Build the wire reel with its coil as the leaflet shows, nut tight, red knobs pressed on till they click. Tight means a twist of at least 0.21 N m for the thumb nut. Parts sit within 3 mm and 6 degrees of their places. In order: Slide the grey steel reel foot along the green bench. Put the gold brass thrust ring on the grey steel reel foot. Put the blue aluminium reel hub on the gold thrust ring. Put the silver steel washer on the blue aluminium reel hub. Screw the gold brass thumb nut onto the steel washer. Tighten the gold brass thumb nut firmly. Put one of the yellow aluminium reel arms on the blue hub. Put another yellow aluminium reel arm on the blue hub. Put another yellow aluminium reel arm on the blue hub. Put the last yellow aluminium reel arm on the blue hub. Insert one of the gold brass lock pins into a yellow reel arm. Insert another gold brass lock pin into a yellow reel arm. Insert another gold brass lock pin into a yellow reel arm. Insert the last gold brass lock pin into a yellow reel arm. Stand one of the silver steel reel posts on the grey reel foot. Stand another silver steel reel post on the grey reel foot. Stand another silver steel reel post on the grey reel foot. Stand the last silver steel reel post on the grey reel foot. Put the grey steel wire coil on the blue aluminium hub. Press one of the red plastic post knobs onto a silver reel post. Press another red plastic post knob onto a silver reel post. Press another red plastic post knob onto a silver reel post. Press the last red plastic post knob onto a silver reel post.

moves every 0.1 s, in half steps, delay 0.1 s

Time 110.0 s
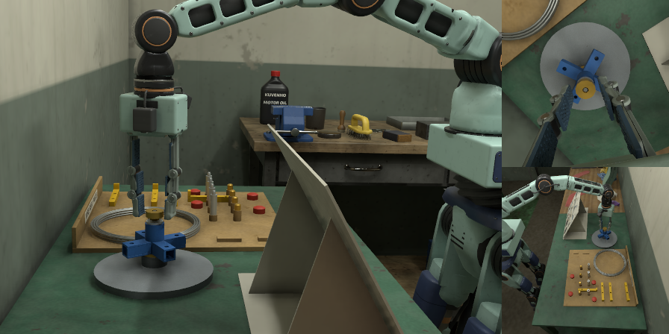C512 R462567490500600500599500484042e543475515

R499500502500440500500
R498500499500440500500
R501500498500438500500
R502500501500440500500
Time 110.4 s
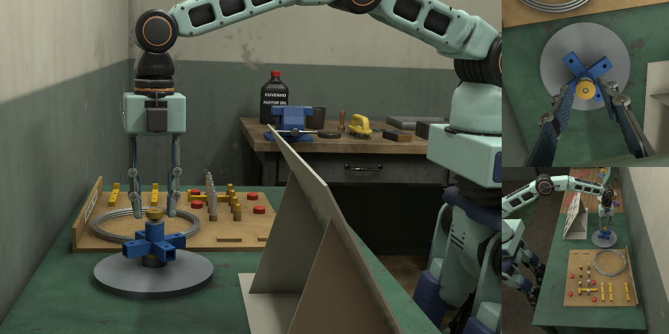C512 R462567490501600500595500530042e542474517

R502500501500440500500
R500500500500438500500
R498500499500438500500
R498500499500440500500
